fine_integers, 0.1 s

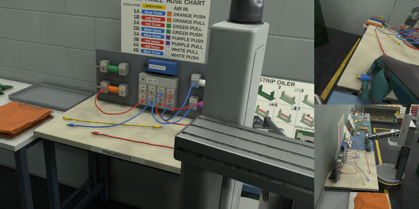R 423 331 -5, -40 -2 -92, 5 100 -5, 5, tips 18 30 104, 18 63 103, 6 36 86, -9 31 78, -18 32 70. Base. Camera -671 -2 719, 80 46 -38, 51 -86 4
42264,33057,-472,-832,-27337,472,490,1807,2981,10379,1838,6322,10293,615,3620,8635,-865,3139,7821,-1792,3201,6967,0,0,0

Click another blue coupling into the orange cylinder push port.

42284,32952,-870,-853,-27318,546,13,1707,3481,10379,1838,6022,10393,576,3599,8638,-912,3146,7778,-1749,3247,7005,4,-1,-1
